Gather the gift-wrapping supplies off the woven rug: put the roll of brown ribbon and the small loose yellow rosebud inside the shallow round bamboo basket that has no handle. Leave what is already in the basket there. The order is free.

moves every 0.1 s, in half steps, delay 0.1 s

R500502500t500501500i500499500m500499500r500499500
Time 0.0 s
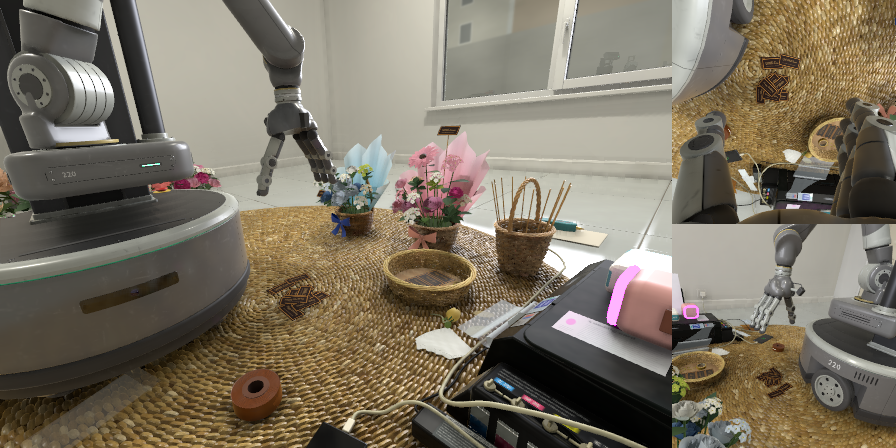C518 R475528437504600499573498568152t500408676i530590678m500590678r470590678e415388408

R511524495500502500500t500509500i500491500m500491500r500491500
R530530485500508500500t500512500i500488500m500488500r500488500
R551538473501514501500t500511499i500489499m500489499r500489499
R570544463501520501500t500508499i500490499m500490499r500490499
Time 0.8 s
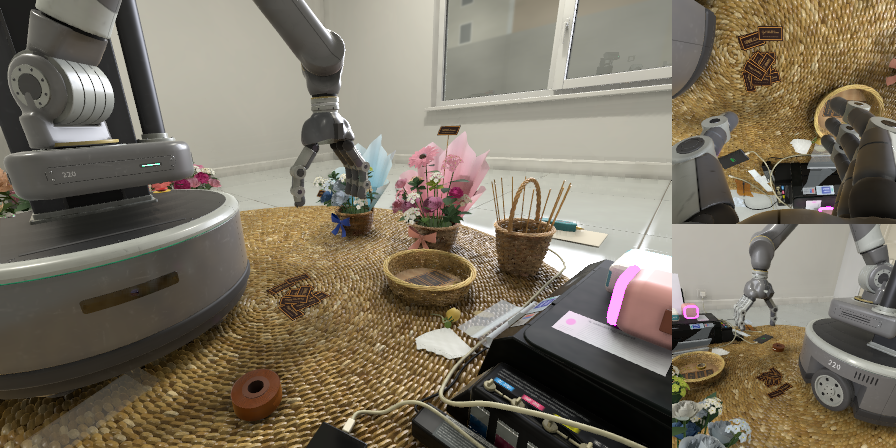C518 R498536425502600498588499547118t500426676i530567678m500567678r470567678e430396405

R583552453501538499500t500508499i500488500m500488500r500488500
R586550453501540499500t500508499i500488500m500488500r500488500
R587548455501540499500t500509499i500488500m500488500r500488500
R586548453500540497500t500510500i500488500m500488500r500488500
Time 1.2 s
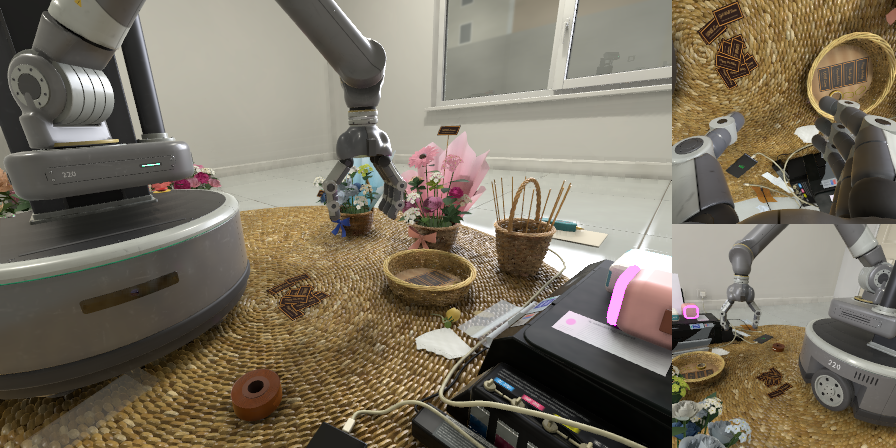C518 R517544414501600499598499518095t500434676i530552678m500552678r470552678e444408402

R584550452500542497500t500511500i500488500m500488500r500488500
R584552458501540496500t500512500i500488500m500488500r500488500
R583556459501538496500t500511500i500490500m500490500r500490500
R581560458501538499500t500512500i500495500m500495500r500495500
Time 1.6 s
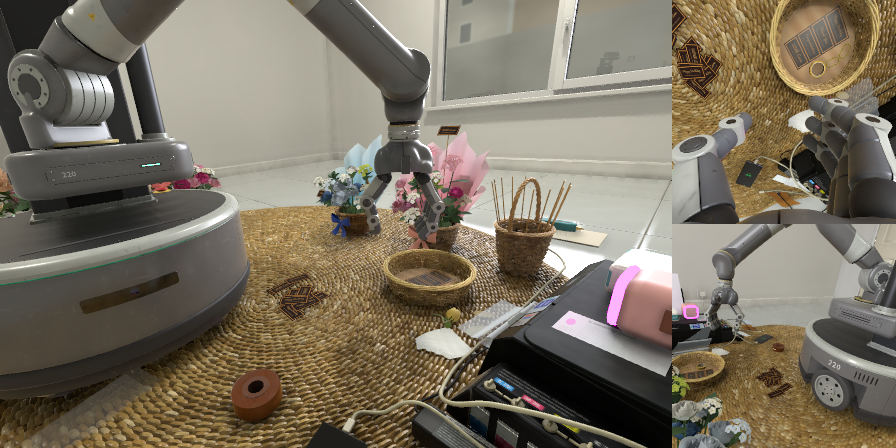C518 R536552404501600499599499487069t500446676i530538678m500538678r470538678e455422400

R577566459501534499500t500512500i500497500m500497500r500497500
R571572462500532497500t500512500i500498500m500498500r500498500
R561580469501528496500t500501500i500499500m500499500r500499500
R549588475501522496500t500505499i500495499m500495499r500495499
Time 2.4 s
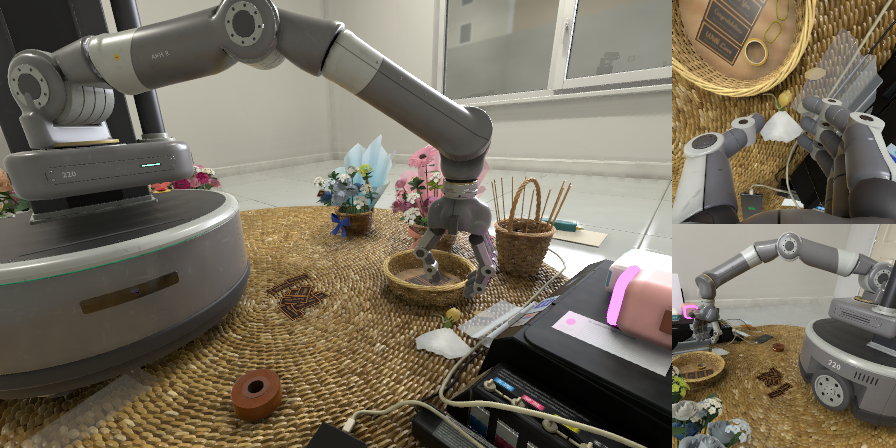C518 R558578391501600500589499454047t500462676i530532678m500532678r470532678e470461397

Rt500502500i500501500m500501500r500501500
R500516500
hold
R501526501
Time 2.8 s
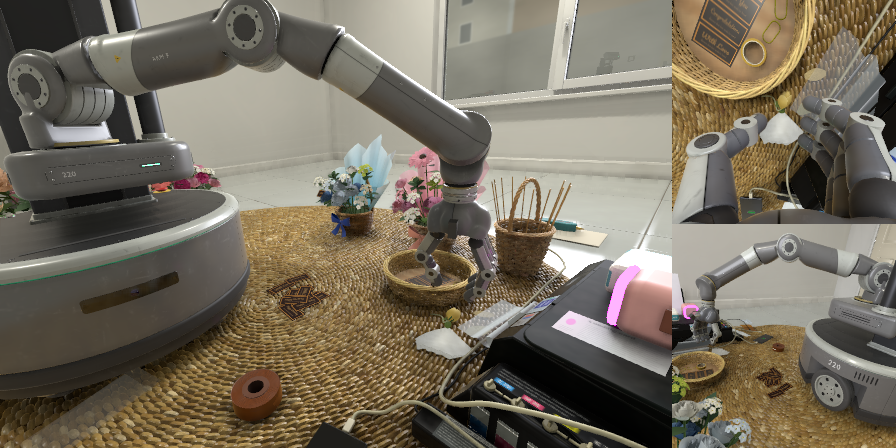C518 R559579392502600500588498453045t500465675i530533678m500533678r470533678e470462397

R503544503501498499500
R504564504
R507574504
R506568506
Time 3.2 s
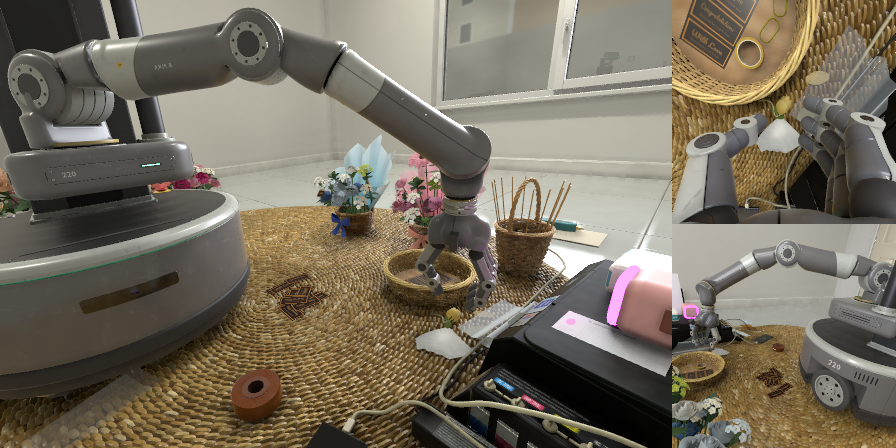C518 R559586392502600501589498454046t500464676i530533678m500533678r470533678e471467396

R503554503
R501540501
R499536501
R500528500
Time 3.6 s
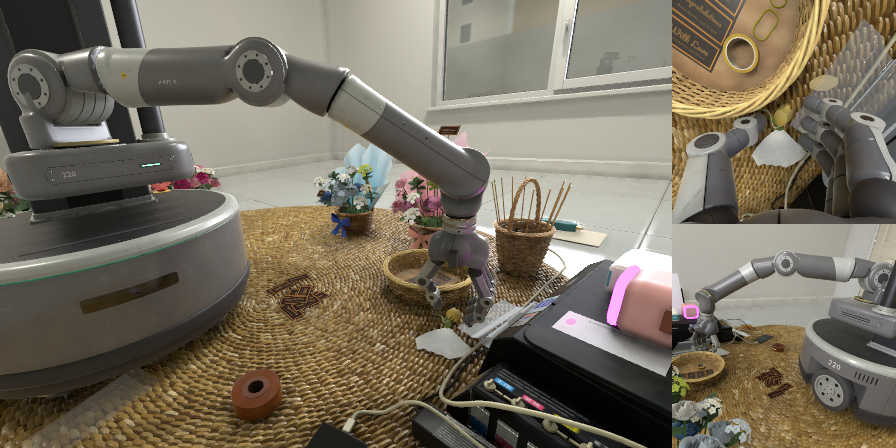C518 R560594393502600500589498454046t500464676i530533678m500533678r470533678e471477397

R500520500
hold
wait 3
R500516500
R500520500
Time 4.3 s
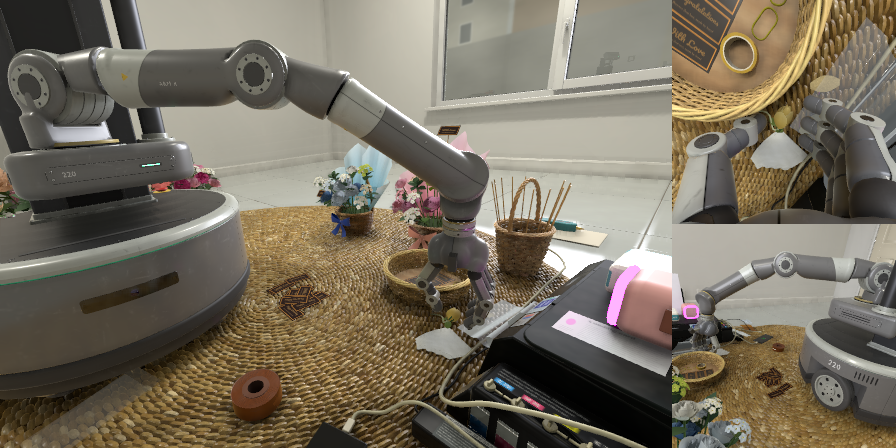C518 R560595393503600500589498454046t500464676i530533678m500533678r470533678e471478397

R500524500
R500526500
R500522500
R500518500
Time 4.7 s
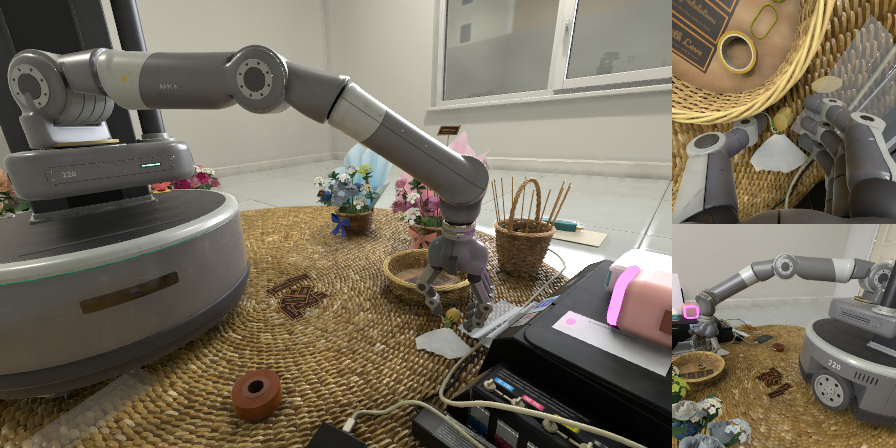C518 R560597393502600500589498454046t500464676i530533678m500533678r470533678e471480397

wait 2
R501516501t500505500i500494500m500494500r500494500
R501518501t500511500i500488500m500488500r500488500
Rt500511500i500488500m500488500r500488500
Rt500511500i500488500m500488500r500488500
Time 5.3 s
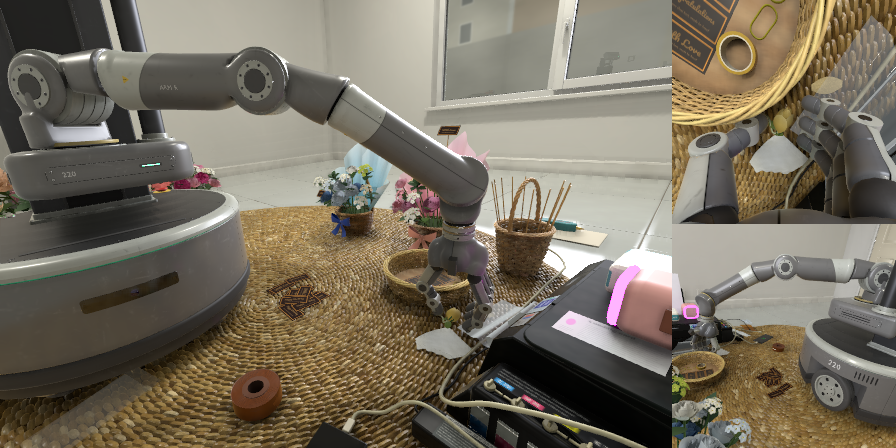C518 R560597393503600500589498454037t500468676i530529678m500529678r470529678e471481397

Rt500501500i500499500m500499500r500499500
Rt500502499i500500499m500499499r500500499
Rt500504499i500499500m500497499r500499500
hold
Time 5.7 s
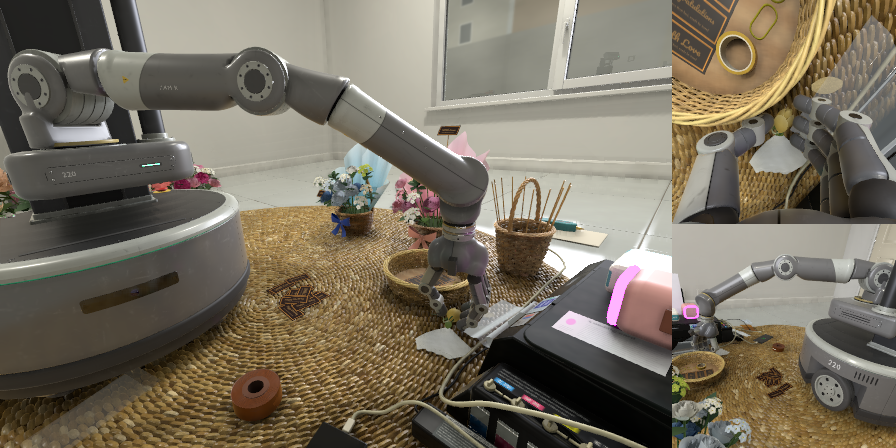C518 R560597393503600500589498454024t500475676i530521678m500522678r470521678e471481397

R500512500i500498500r500498500
R499494499m500496499
R497472497
R497448500
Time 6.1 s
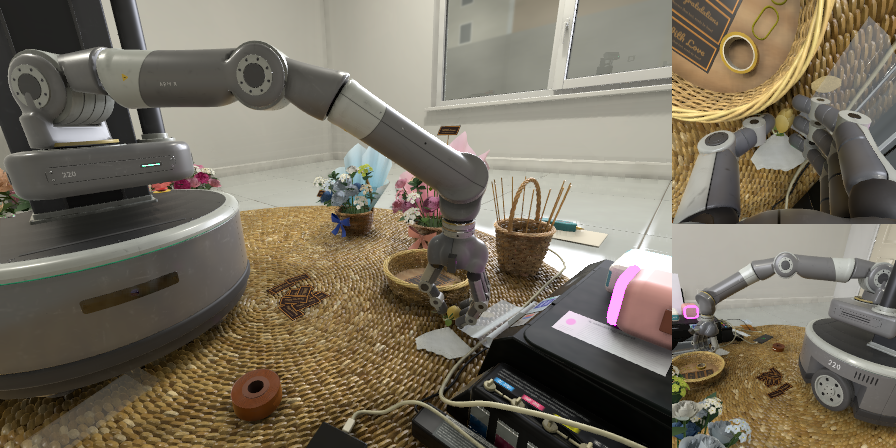C518 R560594393503600500589498454023t500476676i530519678m500522679r470519678e471478397

R493438507500504500500
R487432524500518500500
R481440544500530503500
R478462569500538503500
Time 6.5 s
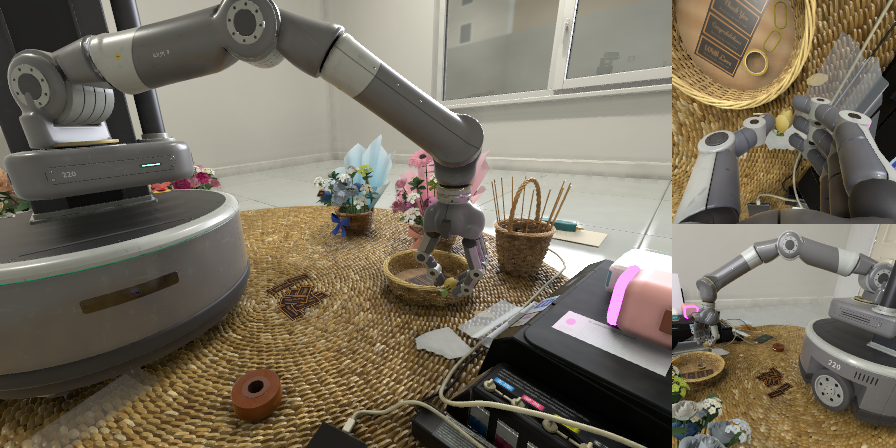C518 R558577396504600500584497446022t500476676i530519678m500522678r470519678e470460398

R474490586499546504500
R471508594497548503500
R470518593499546501500
R473524587499540501500
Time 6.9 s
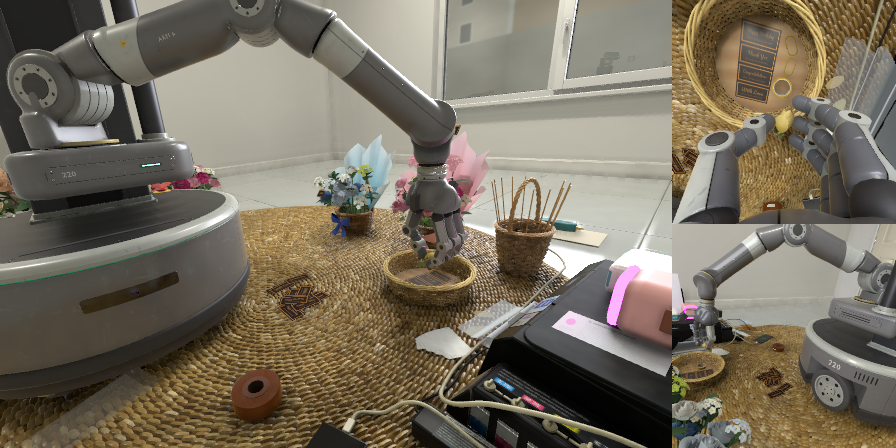C518 R552572415502600498561498421022t500476676i530519678m500522678r470519678e467448411

R475530577500532503500
R482536556500520503500
R490540532500510500500
R497532517500504500500
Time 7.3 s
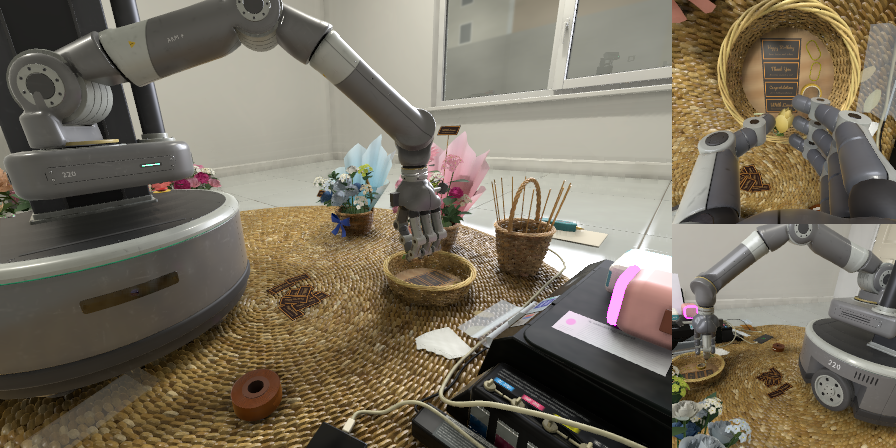C518 R547576429500600498543498410022t500476676i530519678m500522678r470519678e466447423

hold
hold
hold
R499540499500498500500
R499564499499498501500
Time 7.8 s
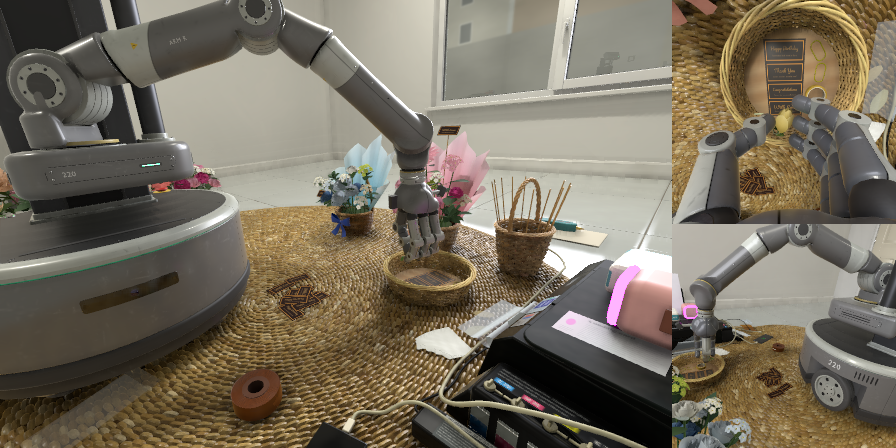C518 R547577430500600498542498409022t500477676i530519678m500522678r470519678e466448425

R500578500500498503500
R503574500
R501566499
R501552499
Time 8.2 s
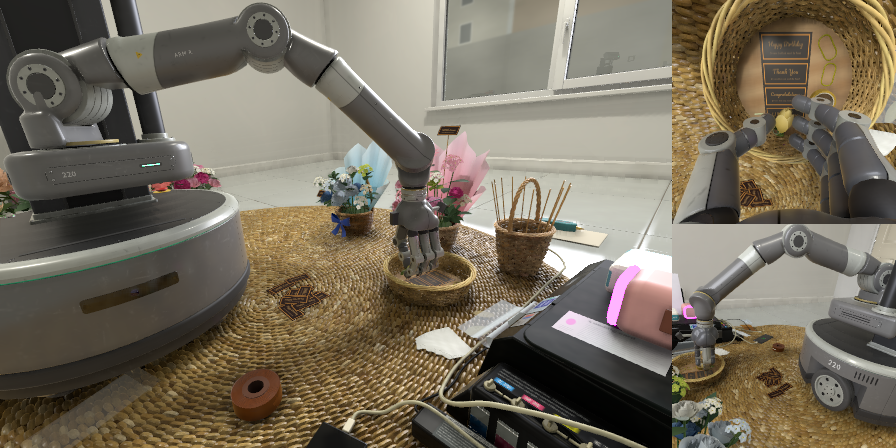C518 R547591430498600497543498410021t500477676i530519678m500521678r470519678e469461425

R501540499
R501534501
hold
hold
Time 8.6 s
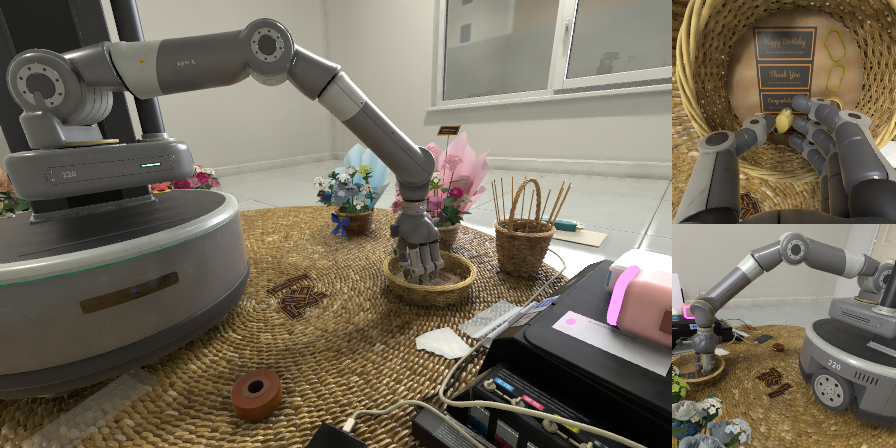C518 R547595430499600497543498410021t500477676i530519678m500521678r470519678e469464424

R500514500
hold
hold
R501516501t500501500m500498500
R501518501t500499500m500501500
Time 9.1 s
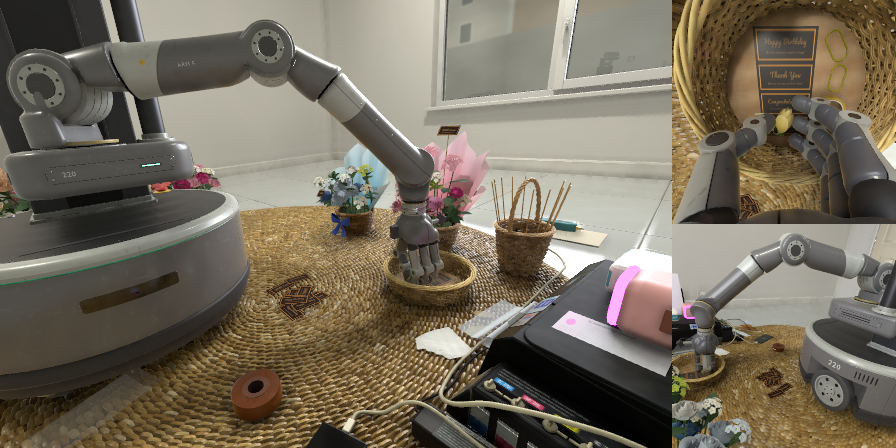C518 R547596430499600498543498410021t500477676i530519678m500521678r470519678e469464425

R500518500t500498500i500502500m500502500r500502500
Rt500497500i500503500m500503500r500503500
Rt500496500i500505500m500504500r500505500
R500512500t500491500i500510500m500508500r500510500
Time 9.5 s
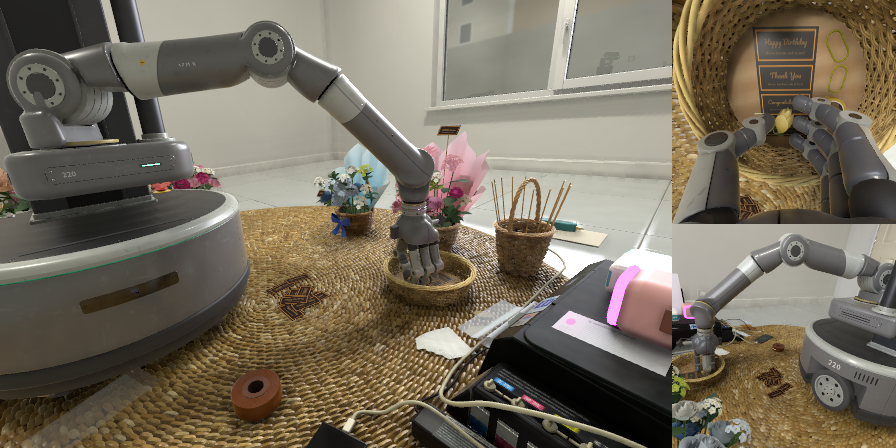C518 R547596430499600497543498410024t500475676i530520678m500523678r470520678e470464425

R499492501t500481500i500517500m500515500r500517500
R497466500t500476500i500521501m500520500r500521501
R492440494500498500500t500473500i500524501m500523500r500524501
R482426487499492501500t500477500i500525500m500524500r500525500
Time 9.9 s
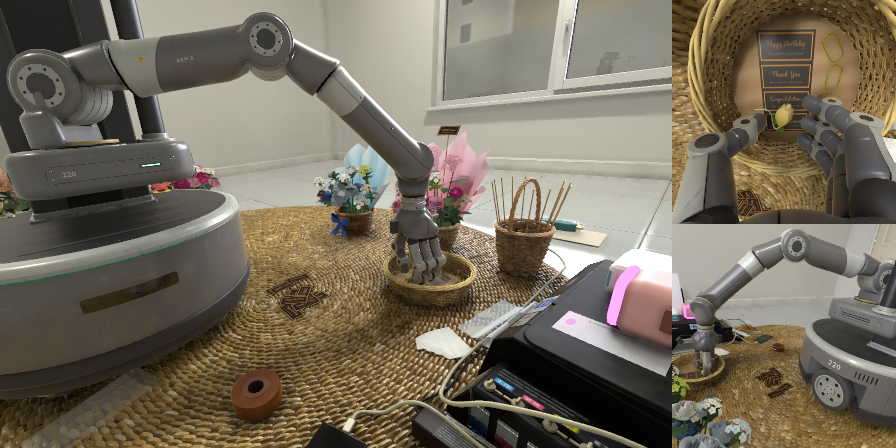C518 R547591430499600498543498410053t500460676i530536678m500537679r470536678e469459425

R465432470499482501500
R446452450500472503500m500510499
R433478434499466504500
R428498428499462504500
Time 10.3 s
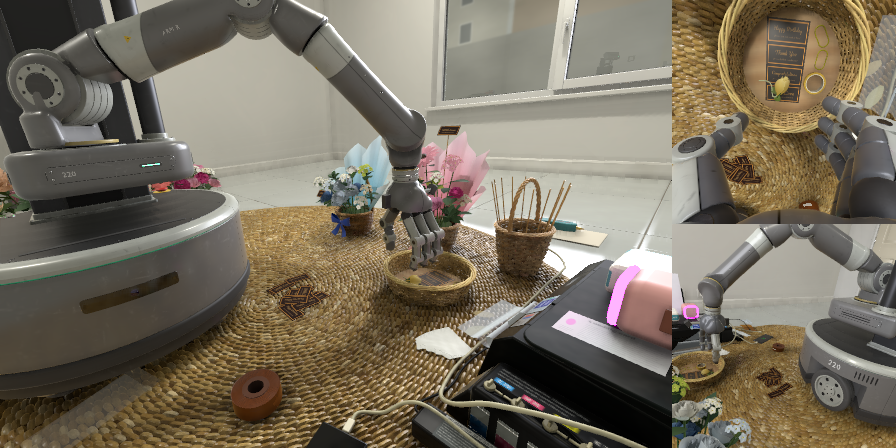C518 R539574424500600497555498416097t500439676i530559678m500559679r470559678e464439420

R422510428499458504500
R422512428499456504500
R421512426496454504500
R421510426496452504500
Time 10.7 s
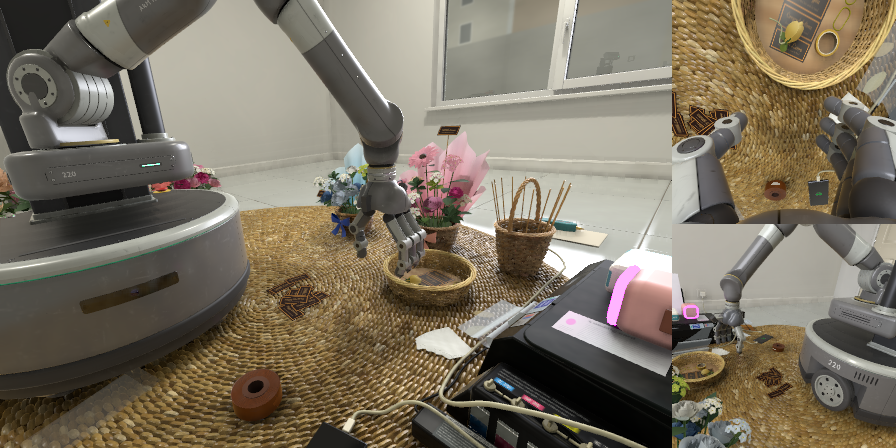C518 R523571408499600495578498438100t500438676i530560678m500561678r470560678e458427409

R421510426497450503500
R424514427497450503500
R424514427496450504500
R422514428497450503500
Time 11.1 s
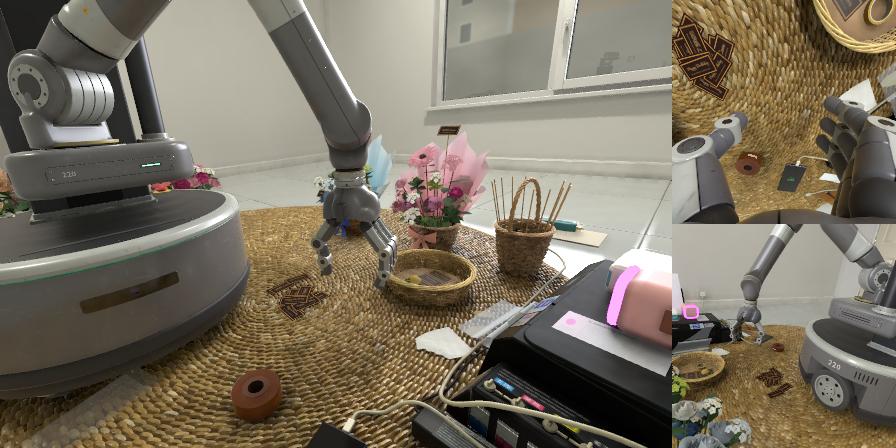C518 R505570392501600492596497472100t500438676i530560678m500561678r470560678e452418397

R421514426496452501500
R419516425496454501500
R422516425496454501500
R424518424497456500500
